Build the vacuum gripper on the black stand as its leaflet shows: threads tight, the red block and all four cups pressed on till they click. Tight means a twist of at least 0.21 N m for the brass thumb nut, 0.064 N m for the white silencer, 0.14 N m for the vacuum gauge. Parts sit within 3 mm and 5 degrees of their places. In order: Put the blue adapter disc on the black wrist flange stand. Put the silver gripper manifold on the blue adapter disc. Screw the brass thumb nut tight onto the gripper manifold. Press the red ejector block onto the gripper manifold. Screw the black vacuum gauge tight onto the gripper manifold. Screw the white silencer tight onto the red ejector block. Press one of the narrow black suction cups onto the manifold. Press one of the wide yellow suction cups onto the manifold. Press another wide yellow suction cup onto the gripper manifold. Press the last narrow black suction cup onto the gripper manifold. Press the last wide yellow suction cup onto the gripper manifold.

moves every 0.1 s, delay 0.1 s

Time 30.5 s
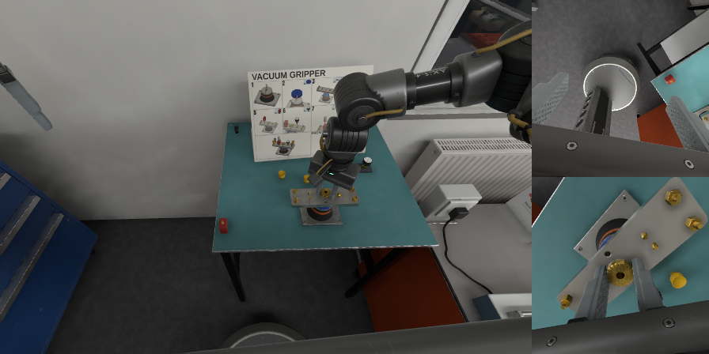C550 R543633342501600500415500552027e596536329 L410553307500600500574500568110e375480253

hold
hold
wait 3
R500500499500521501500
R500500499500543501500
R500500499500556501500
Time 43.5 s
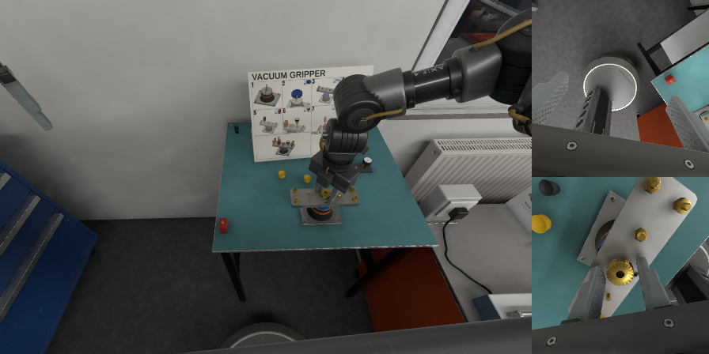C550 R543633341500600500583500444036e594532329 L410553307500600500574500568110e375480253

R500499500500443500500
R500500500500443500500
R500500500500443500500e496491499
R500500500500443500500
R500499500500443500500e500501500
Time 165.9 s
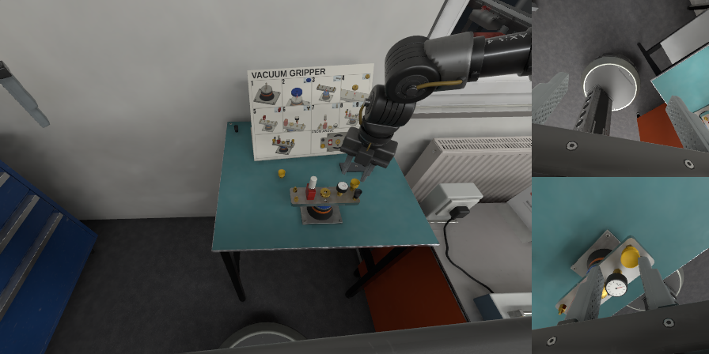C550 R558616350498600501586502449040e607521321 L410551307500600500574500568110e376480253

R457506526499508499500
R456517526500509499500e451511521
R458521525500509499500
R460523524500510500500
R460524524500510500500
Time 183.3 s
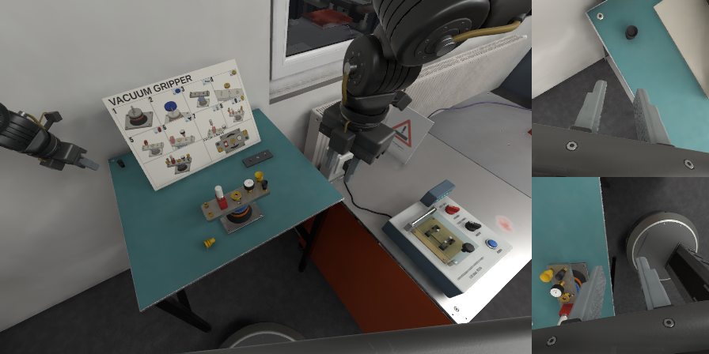C550 R539588325500600500564500423035e598501316 L369631368508593535598500479032e361543286

L510518534
L507514528
L504509519
L502504509
hold
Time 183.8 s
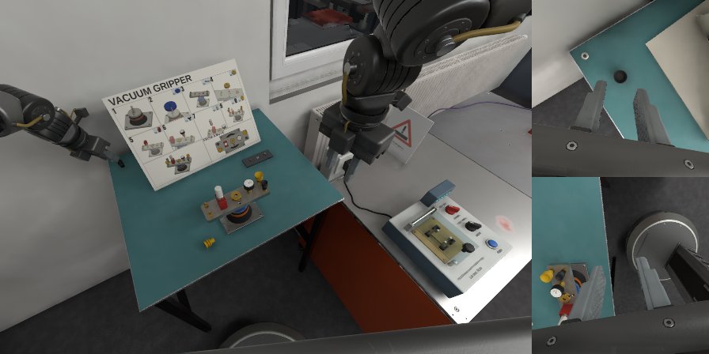C551 R539589325500600500564500423035e598501316 L373639383508593535597500478032e374551300

hold
hold
L500507504
L501514507
L502519508
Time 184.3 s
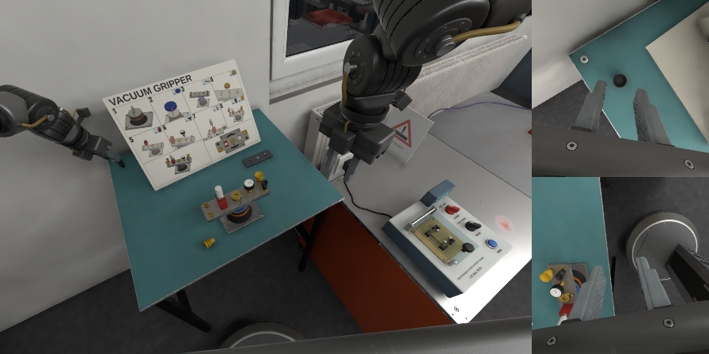C550 R539588325500600500564500423035e598502316 L373641385508593536598500478032e377554303

L501519507
L500517504
L500513502
L500507501
hold
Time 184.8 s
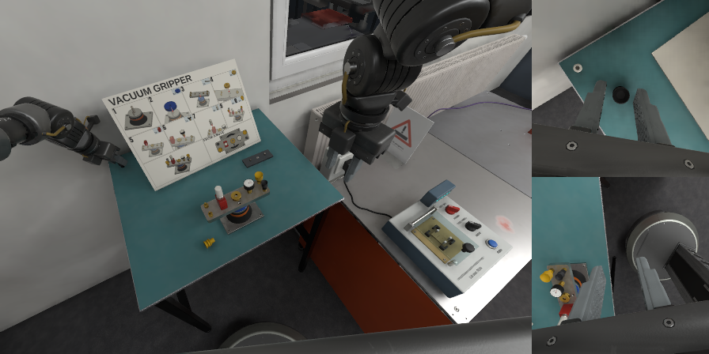C550 R539588325500600500564500423035e598502316 L374650387508593535598500478032e382560305

hold
hold
L500500500500500500497
L500500500500500500496
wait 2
L500499499500500500497
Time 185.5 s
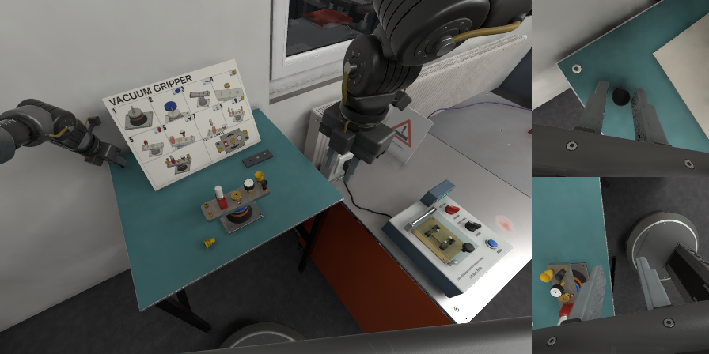C550 R539588325500600500564500423035e598502316 L374650387508593535598500478028e382560305

hold
L500500500500500500497
hold
L500500500500500500497
hold
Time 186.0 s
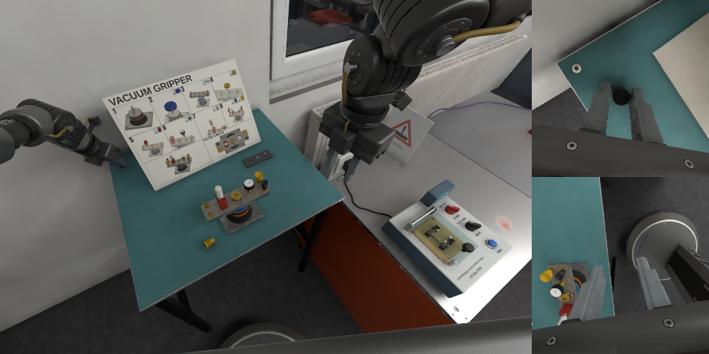C550 R539588325500600500564500423035e598502316 L374650387508593535598500478022e382560306

L500499500500500500497
hold
hold
L500500500500500500497
hold
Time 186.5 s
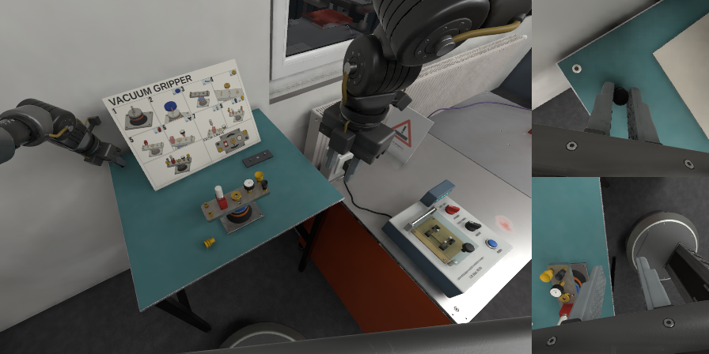C550 R539588325500600500564500423035e598502316 L374650387508593535598500478015e382560305

hold
L500493496
L498481491500500500497
L495469481500500500496e471468480
L493464469500500500508
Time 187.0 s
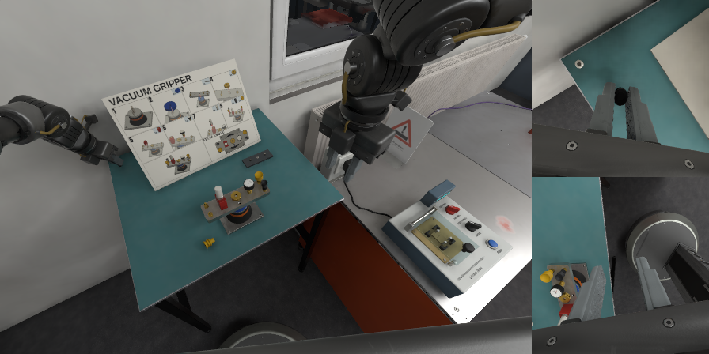C551 R539589325500600500564500423035e598501316 L373645385508593536598500478013e379557303

L493466457499503500500
L495470450498508501500
L506475451497514501500
L523479455496519501500
L539483464496521501500e491481484
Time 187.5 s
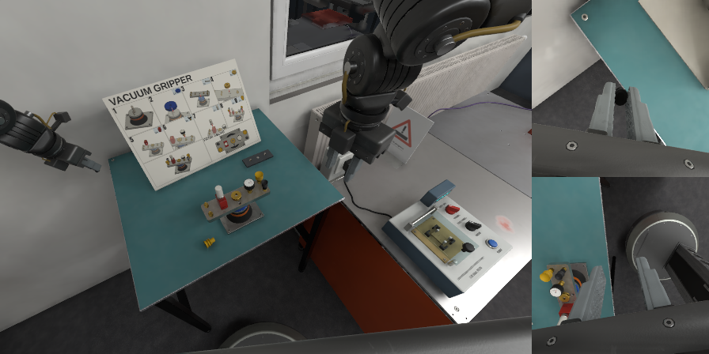C550 R539588325500600500564500423035e598501316 L375629362512594532593501462013e359540282

L550486472497522502500
L555489478497522501500
L558491481497522500500
L558492483498522500500e512489514
L558492483498522500500
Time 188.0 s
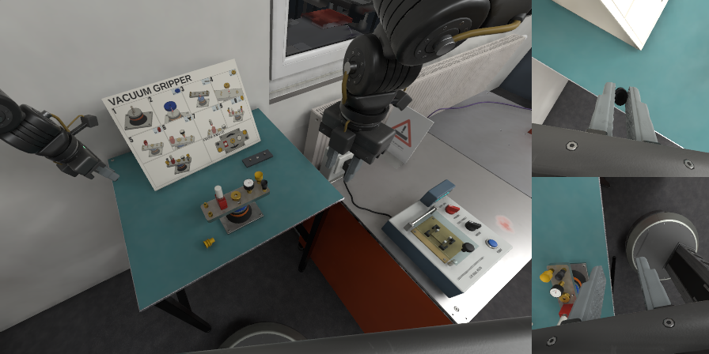C550 R539588325500600500564500423035e598501316 L401623350520596522572501431013e361534284

L558491482499522499500
L557491482499521498500
L557491482500521498500e518491518
L557491482500521498500
L557493482500522498500
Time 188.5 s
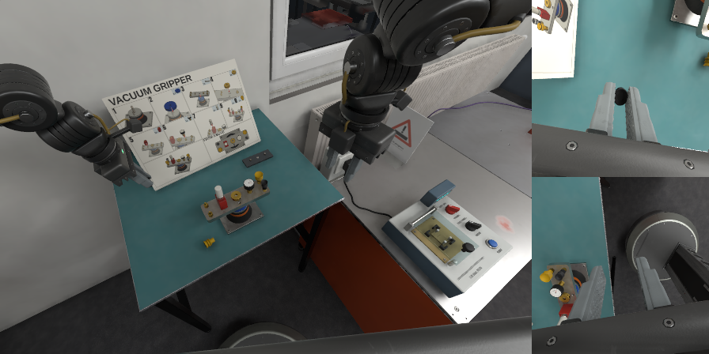C550 R539588325500600500564500423035e598501316 L427619342527595513546500411013e367530290

L558496483500522497500
L557501484501521496500
L553506485501519496500e527503523
L544509487501515497500
L532509492501508498500
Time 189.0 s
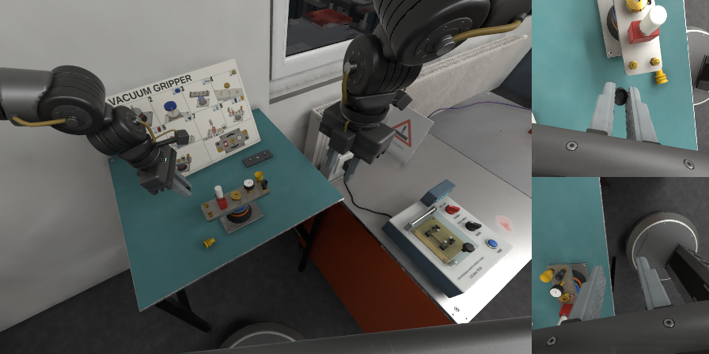C550 R539588325500600500564500423035e598501316 L456620333535594503509499400013e382530304

L520507496
L510504498
L504502498
L501500499500500500508
L500500500
